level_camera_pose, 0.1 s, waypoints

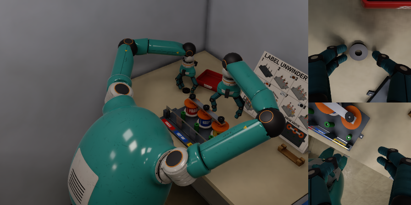R 269 1018 1207, 0 100 1, 94 1 -34, 75, tips 0 -47 145, 12 45 147, -12 45 147. L 147 1232 1654, 0 100 1, 77 1 -64, 52, tips 0 35 145, 12 -34 146, -12 -34 146. Base. Camera 2104, -1 63 78, 100 2 0
R567754552500600501594501466075t500500500i500500500m500500500 L537808663500600501577501436052t500500500i500500500m500500500 B500500500

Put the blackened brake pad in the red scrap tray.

R567754552500600501594500465075m500501500 L537810663499600500577501436031t500490500i500510500m500510500
